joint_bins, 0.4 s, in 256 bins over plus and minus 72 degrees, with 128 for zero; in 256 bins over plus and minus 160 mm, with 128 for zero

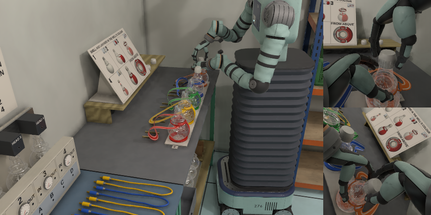R joints 15 34 -37 135 50 -110 77, 346 -127 969, -1 0 -100, 97 26 -1, 42, tips 11 11 104, 20 67 106, 6 65 105. L joints 11 10 -52 105 10 -47 89, 344 -116 917, 2 -77 -64, -100 5 -9, 70, tips 13 2 104, 20 -81 105, 5 -81 105. Torso joints 360. Base. Camera 397 1649 1596, 9 -88 -47, -100 -8 -5

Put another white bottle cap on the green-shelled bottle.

132 126 132 133 139 115 134 177 128 128 128 128 129 128 128 130 128 129 130 130 139 136 117 128 221 128 128 128 128 128 128 128 128 128 128 128 128 128
